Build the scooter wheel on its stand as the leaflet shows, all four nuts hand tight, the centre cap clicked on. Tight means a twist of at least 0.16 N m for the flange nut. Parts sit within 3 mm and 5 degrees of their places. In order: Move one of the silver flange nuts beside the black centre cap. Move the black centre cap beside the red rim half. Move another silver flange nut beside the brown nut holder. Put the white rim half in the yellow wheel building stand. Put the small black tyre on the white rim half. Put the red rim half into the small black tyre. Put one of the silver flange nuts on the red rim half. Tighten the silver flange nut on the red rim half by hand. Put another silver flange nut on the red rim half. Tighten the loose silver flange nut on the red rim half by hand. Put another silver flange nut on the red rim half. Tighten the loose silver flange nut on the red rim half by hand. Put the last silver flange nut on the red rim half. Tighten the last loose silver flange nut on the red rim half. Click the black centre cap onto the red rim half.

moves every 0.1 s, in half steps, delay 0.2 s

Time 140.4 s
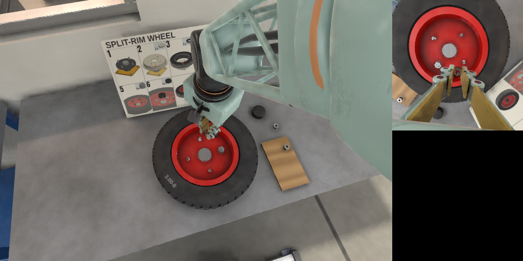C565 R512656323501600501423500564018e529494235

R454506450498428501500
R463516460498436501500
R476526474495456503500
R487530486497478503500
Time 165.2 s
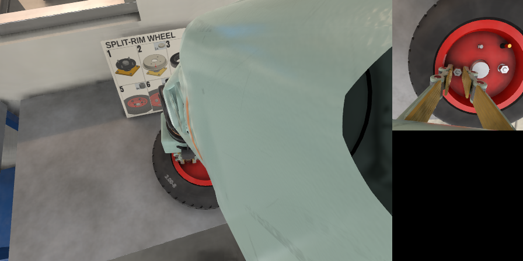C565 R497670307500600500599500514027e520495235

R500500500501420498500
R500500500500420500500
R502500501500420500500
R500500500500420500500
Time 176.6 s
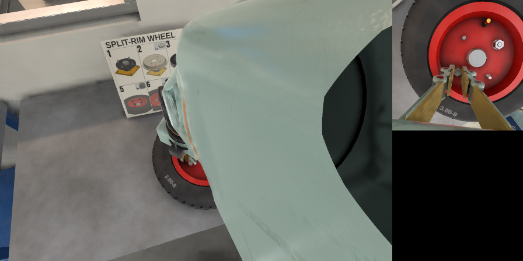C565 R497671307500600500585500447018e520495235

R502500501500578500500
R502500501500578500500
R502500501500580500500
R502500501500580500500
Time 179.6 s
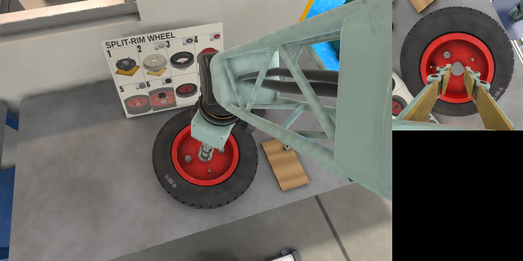C565 R517655310498600500458499409036e533489226

R587500514501440496500
R591500516499440496500
R592500514499442496500
R591502516501442496500
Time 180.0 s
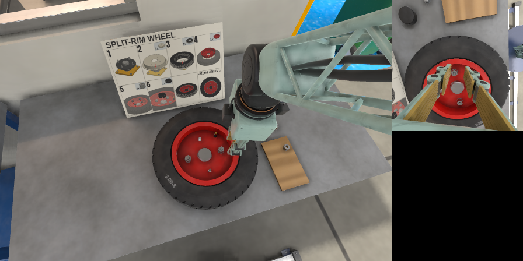C565 R536654313498600500502500400036e542489227

R593506516501440496500
R591510516501440496500
R589520515501440496500
R587526514501438496500
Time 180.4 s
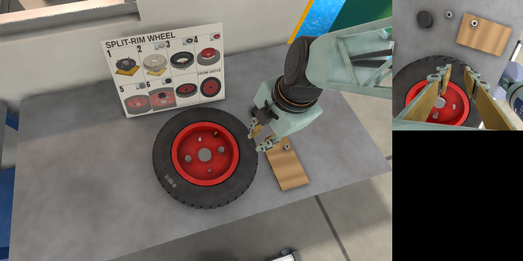C565 R556654316498600500546501411036e551490229

R583536515502438494500
R580544512502440494500
R576550511501444496500
R568554511501452496500
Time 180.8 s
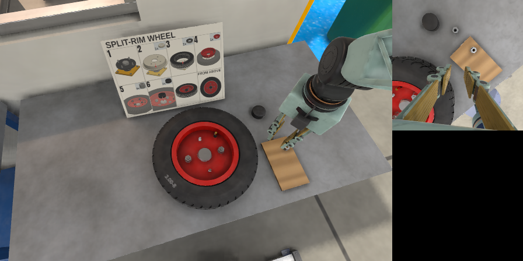C565 R575660319498600499581501442036e560494235

R551546510503470497500
R534534505503486497500
R516516502
hold
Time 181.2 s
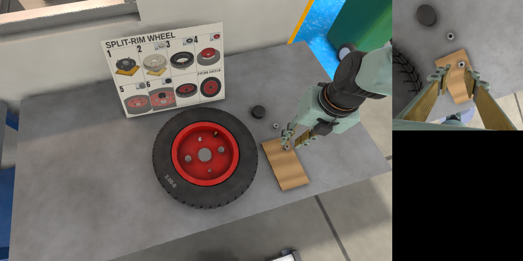C565 R589670321498600499596502473036e569500243

hold
R500524500501506498500
R499548502501512498500
R499550502
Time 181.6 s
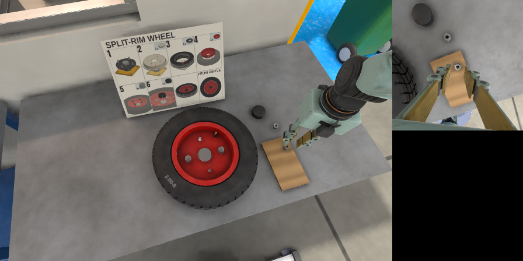C565 R591672321499600500597501475036e570500244

R500536500
R500526500500500500500
R500522500
R500512500
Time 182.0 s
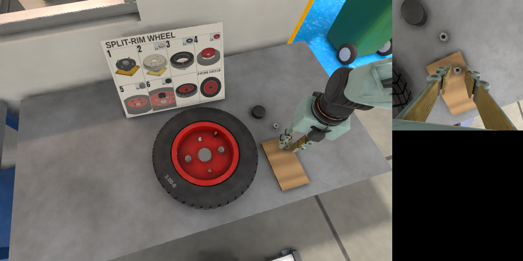C565 R591682321500600500595500470036e571505250

hold
hold
R500500500500500500473
hold
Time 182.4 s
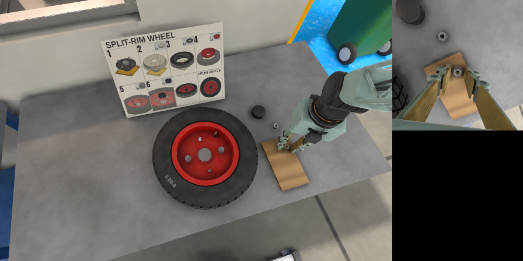C565 R591685321500600500595500470036e572506252

hold
hold
hold
hold
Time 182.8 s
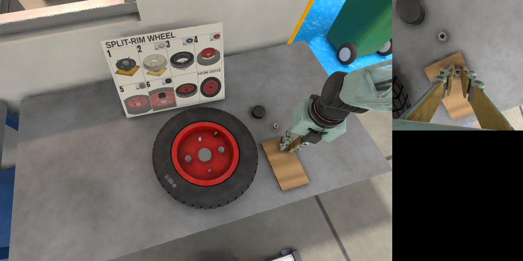C565 R591685321500600500595500470019e572506252

R494472498500498500500
R488446497500492500500
R474432495500468500500
R464436496500442500500
R460436495498428499500
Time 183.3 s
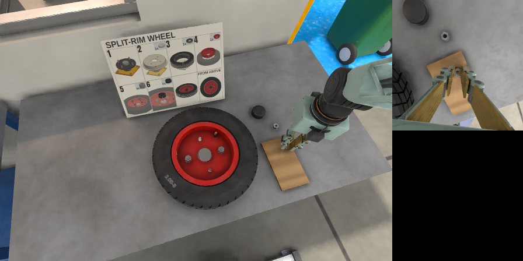C565 R590679321500600500596500472018e570503248

R462442493498426501500
R460452493498426501500
R457458490498424501500
R452464486498426501500
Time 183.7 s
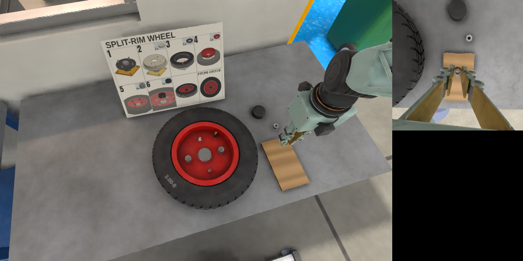C565 R582665320501600501598499522018e563496239

R449474483499426502500
R445482480499426502500
R441488479499426502500
R440494477498426501500
